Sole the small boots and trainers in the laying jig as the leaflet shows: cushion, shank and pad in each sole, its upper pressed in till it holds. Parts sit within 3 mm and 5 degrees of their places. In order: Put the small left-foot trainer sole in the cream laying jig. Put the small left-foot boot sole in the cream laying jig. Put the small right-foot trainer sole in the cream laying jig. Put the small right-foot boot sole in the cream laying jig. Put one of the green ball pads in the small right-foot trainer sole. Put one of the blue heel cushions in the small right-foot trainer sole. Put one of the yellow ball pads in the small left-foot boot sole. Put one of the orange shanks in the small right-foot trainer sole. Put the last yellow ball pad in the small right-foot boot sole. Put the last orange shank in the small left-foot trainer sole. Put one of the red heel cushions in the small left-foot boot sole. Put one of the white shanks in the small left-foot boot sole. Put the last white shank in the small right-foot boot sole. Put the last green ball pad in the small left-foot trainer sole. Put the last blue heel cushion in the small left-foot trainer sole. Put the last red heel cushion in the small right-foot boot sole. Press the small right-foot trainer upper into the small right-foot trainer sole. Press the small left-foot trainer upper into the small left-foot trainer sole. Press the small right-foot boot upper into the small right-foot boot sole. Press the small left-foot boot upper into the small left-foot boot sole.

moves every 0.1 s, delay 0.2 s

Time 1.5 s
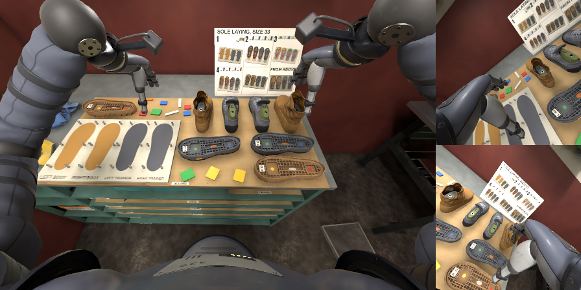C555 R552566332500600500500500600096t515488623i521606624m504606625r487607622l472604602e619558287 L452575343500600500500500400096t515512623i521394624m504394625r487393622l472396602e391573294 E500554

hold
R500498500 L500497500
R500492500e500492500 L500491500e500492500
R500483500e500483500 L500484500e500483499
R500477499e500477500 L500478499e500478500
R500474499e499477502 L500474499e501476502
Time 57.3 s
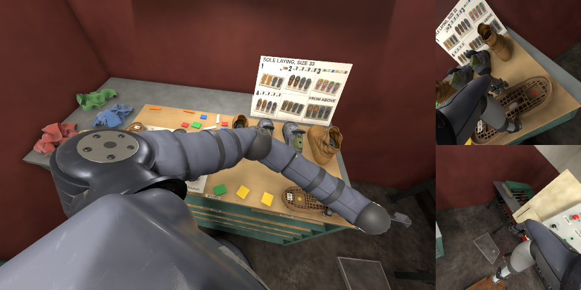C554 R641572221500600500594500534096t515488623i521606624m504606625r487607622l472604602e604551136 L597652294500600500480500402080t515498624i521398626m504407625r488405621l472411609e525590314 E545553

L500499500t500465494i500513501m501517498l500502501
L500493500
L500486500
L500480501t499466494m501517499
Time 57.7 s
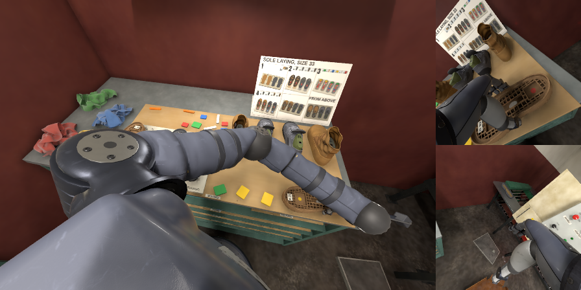C554 R641572220500600500594500534096t515488623i521606624m504606625r487607622l472604602e604551136 L597651294500600500480500402072t517493625i521407627m503406625r487404622l472407608e525590314 E545553

L500475501
L500477501
L499484500
L500491500
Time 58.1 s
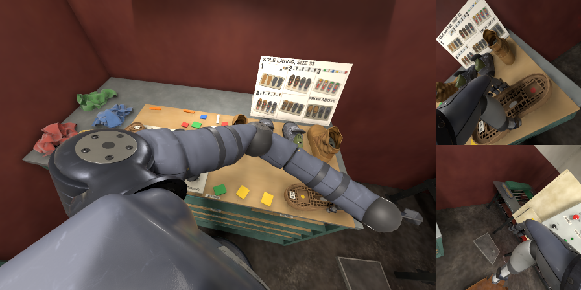C554 R641573221500600500594500534096t515488623i521606624m504606625r487607622l472604602e604551136 L597644294501600500480500402072t517493625i521407627m504406625r487404622l472408608e525587315 E545553

hold
Lt498465494r501507500
hold
L499498500
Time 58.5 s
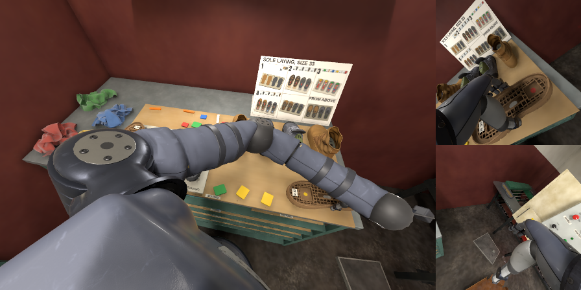C554 R641573221500600500594500534096t515488623i521606624m504606625r487607622l472604602e604551136 L597639294500600500480500402072t517494625i521407627m504406625r487404622l472408608e526586316 E545553

L499489500
L499478500e503486505
L497464501t497465494e506469511
L495453503500501500500e506456515
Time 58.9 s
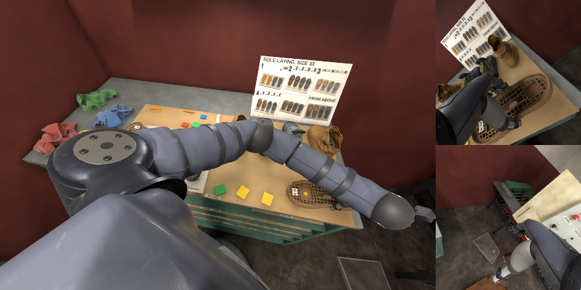C554 R641573221500600500594500534096t515488623i521606624m504606625r487607622l472604602e604551136 L596636294500600500480500402072t516494625i521407627m504406625r487404621l472408608e526583317 E545553

L493449507500502501500e501453517
L490449510500503501500e497446518
Re500500500 L484450513500505501500e489444521
L479452517500506501500e479454524
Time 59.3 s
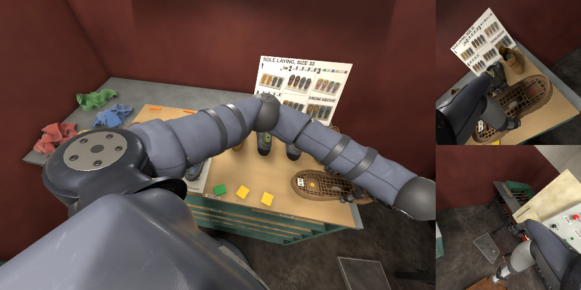C554 R641572221500600500594500534096t515488623i521606624m504606625r487607622l472604602e604551136 L595619296500600500479500402072t514494625i521407627m504406625r487404621l472408608e527568323 E545553

Re499498499 L473458522500507500500
L467465527500509501500
L464472531500511501500
L461481533500511501500
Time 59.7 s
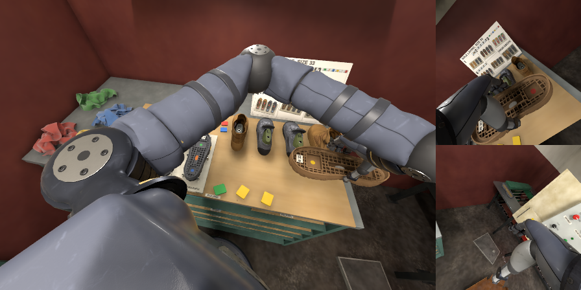C554 R641572221500600500594500534096t515488623i521606624m504606625r487607622l472604602e604551137 L584596305500600500468500405072t514494625i521407627m504406625r488404621l472408608e514546337 E545553

L460487533500511501500
L458493534500512501500
L457497534500512500500t500466495r501508501e432502521
L457499534500512500500e428502515
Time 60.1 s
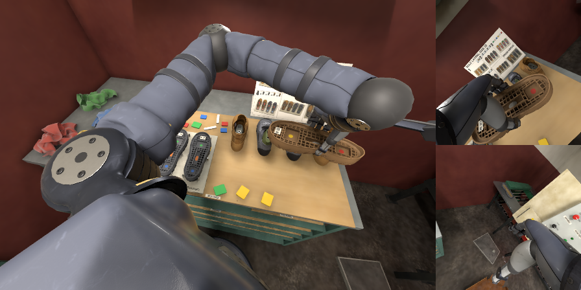C554 R641573220500600500594500534096t515488623i521606624m504606625r487607622l472604602e604551136 L569589317500600500454500411072t514494625i521407627m504406625r488404621l472408608e496545347 E545553

L457499534500512501500
L456499533500512501500
L455499530500512501500
L454499528500512501500
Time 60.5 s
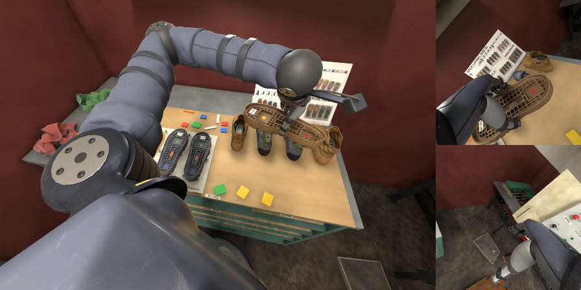C554 R641572220500600500594500534096t515488623i521606624m504606625r487607622l472604602e604551136 L548588334499600500436500423072t514494625i521407627m504406625r488404622l472408608e457547354 E545553

L452500526500513501500
L450499523500513500500
L449499521500513500500
L448500519500514501500
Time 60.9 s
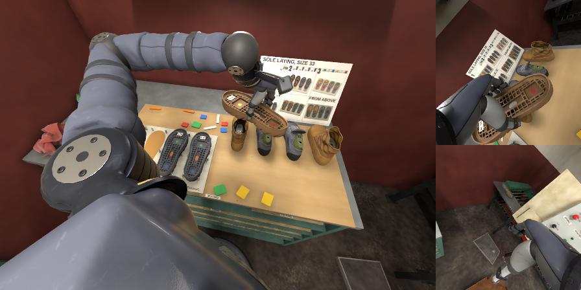C554 R641572220500600500594500534096t515488623i521606624m504606625r487607622l472604602e604551136 L527588347499600501422499437072t514494625i521407627m504406625r488404622l472408608e425551345 E545553

L447500516500514501500
L446499513501514500500
L446499510501514500500e462506456
Re500500500 L446500507500514501500e469509459
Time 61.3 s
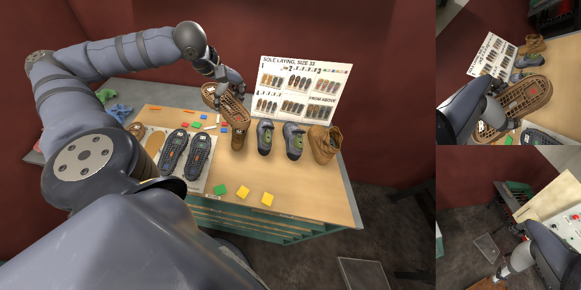C554 R641572220500600500594500534096t515488623i521606624m504606625r487607622l472604602e604551136 L506588354499600501412499452072t514494625i521407627m504406625r488404622l472408608e407553331 E545553

L446500504500514501500t501465494i499511501r501507500
L445499501500514501500
L445500497500514501500
L446500495501514501500e486511466
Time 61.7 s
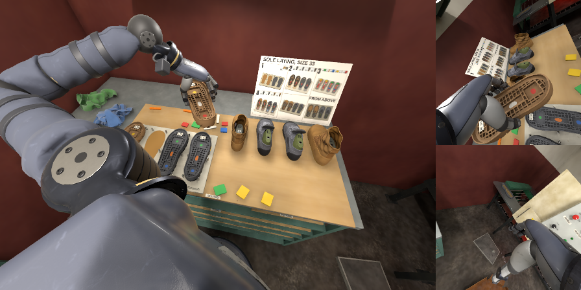C554 R641572221500600500594500534096t515488623i521606624m504606625r487607622l472604602e604551136 L479588357499600501403500474072t515494625i521407627m504406625r488404622l472408608e390556308 E545553

L447503493500514501500e489512469
L448507492500514501500e493510474
L448513493500514501500
L449519495500513501500
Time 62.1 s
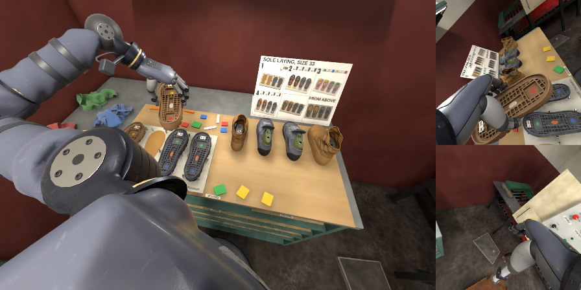C554 R641572221500600500594500534096t515488623i521606624m504606625r487607622l472604602e604551136 L458589355500600502400500492072t515494625i521407627m504406625r488404621l472408608e385560297 E545553

L453527496500512501500
L458534497500510502500
L467541497500509502500
L475545498500507501500e501511496
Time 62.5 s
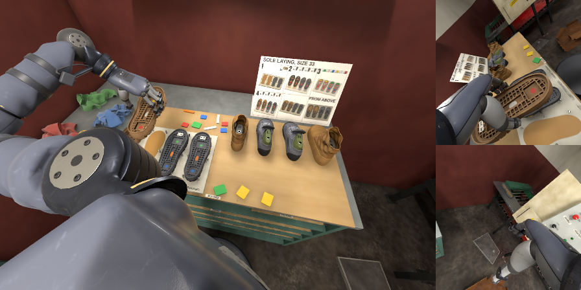C554 R641573220500600500594500534096t515488623i521606624m504606625r487607622l472604602e604551136 L436598353501600503401500512072t515494625i521407627m504406625r488404621l472408608e383563286 E545553

L482548499500505500500
L487550499500503501500
L492550499500502501500
L496546500
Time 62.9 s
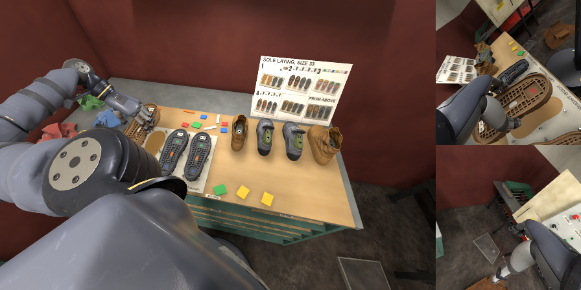C554 R641573220500600500594500534096t515488623i521606624m504606625r487607622l472604602e604551136 L424618352500600503403500522072t515494625i521407627m504406625r488404621l472408608e383567284 E545553

L499535500
L500524500
L500512500
Le501506498
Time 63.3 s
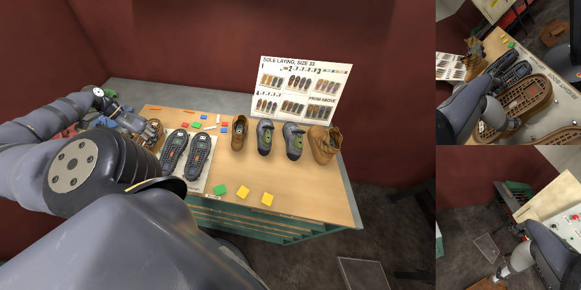C554 R641572220500600500594500534096t515488623i521606624m504606625r487607622l472604602e604551136 L421639351500600502403499524072t515494625i521407627m504406625r488404621l472408608e385572286 E545553

L500499499501500500500
hold
L500500500
L500505500
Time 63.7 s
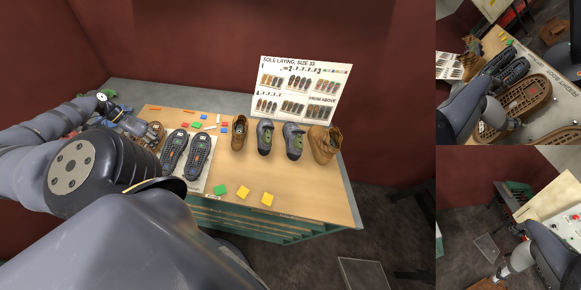C554 R641572220500600500594500534096t515488623i521606624m504606625r487607622l472604602e604551136 L421641352500600503403499524072t515494625i521407627m504406625r488404621l472408608e385573286 E545553

L500511500501499500500
L500514500t499466494
L499513500
L500510500
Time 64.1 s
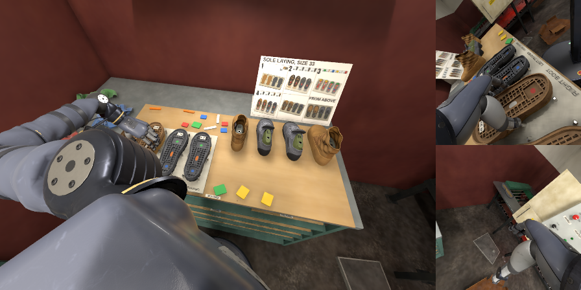C554 R641572220500600500594500534096t515488623i521606624m504606625r487607622l472604602e604551136 L421644352499600503403499524072t515494625i521407627m504406625r488404621l472408608e385574286 E545553

L500508500
hold
hold
hold
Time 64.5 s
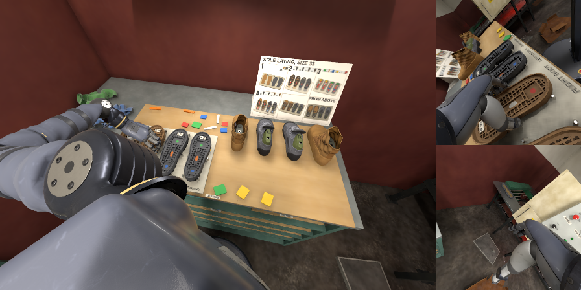C554 R641572221500600500594500534096t515488623i521606624m504606625r487607622l472604602e604551136 L421649352500600504403499523072t515494625i521407627m504406625r488404621l472408608e386575287 E545553

hold
L500501500t499482499i500506501m500509500r500504500
Lt499500500i500501500m500501500r500501500
Lt500501500i500499500m500499500r500498500l500499499
Lt500502500i500497500m500497500r500497500l500497499
Lt500503500i500496500m500496500r500496500l500496498
Lt500510499i500495499m500492500r500493500l500493497
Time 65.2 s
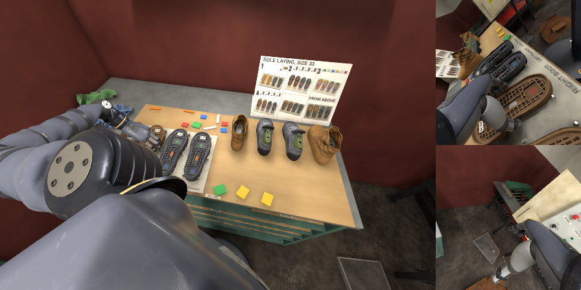C554 R641573221500600500594500534096t515488623i521606624m504606625r487607622l472604602e604551136 L421649352499600504403499523076t515496624i521405627m504405625r488403621l472408608e386575287 E545553

Lt500513499i500494498r500494500l500494497
Lt500509500i500493498m500497500r500498500
Lt500503500m500501500r500502500
L500500500i500495498
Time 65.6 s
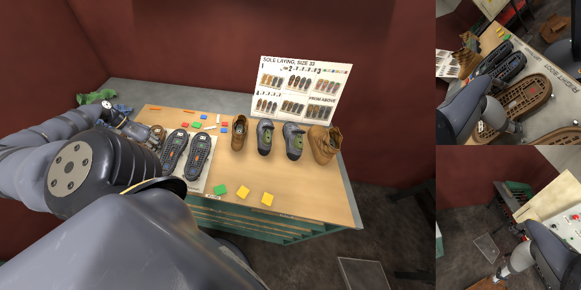C554 R641572220500600500594500534096t515488623i521606624m504606625r487607622l472604602e604551136 L421649352499600504403499523092t515506624i521401626m504397625r488396621l472401605e386576287 E545553

Lt500498500
Li501500500
Li501500500
Li500501500
